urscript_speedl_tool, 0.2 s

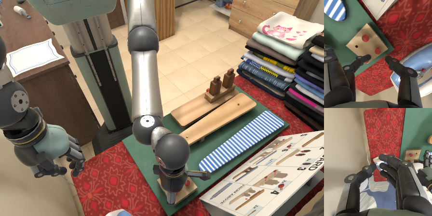R -254 436 196, 0 100 0, 84 -1 55, 6, tips 0 -13 145, 23 11 146, 0 11 146, -23 11 146. L -2 628 207, 0 100 0, -20 0 -98, 33, tips 0 26 145, 23 -101 131, 0 -25 147, -23 -100 131. Camera 730, -5 76 64, 100 6 0

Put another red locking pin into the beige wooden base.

speedl(in_tool([0.000, 0.000, 0.000, 0.00, 0.00, 0.00]), a=5) # right
rq_move(243) # right
set_thumb([0.000, 0.000, 0.000]) # right
set_index([0.000, 0.000, 0.000]) # right
set_middle([0.000, 0.000, 0.000]) # right
set_ring([0.000, 0.000, 0.000]) # right
speedl(in_tool([0.006, -0.007, 0.001, 0.00, 0.00, 0.00]), a=5) # left
rq_move(188) # left
set_thumb([0.000, 0.000, 0.000]) # left
set_index([0.000, 0.000, 0.000]) # left
set_middle([0.000, 0.000, 0.000]) # left
set_ring([0.000, 0.000, 0.000]) # left
